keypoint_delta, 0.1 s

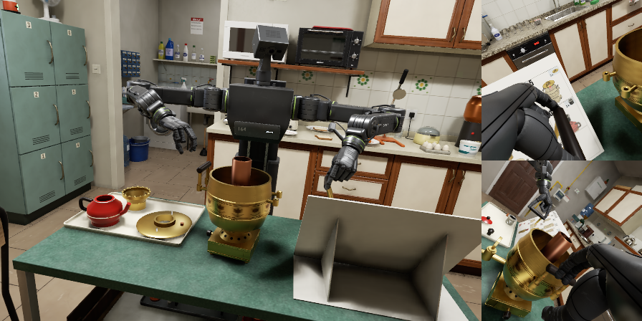R -152 251 919, 31 93 -20, 77 -37 -51, 36, tips 13 15 104, 20 64 105, 6 64 105, -8 34 55, -18 33 50. L 279 286 819, -36 93 11, 26 -1 96, 50, tips 12 4 105, 12 -80 106, 5 -38 52, -8 -35 47, -18 -34 43. Base. Camera 532, 2 29 96, 100 -8 0

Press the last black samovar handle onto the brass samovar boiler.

R500500500504498498497502502t500500500r500500500l500500500 L471486480463483494470482523t501480502i501519501m500500500r500500500l500500500
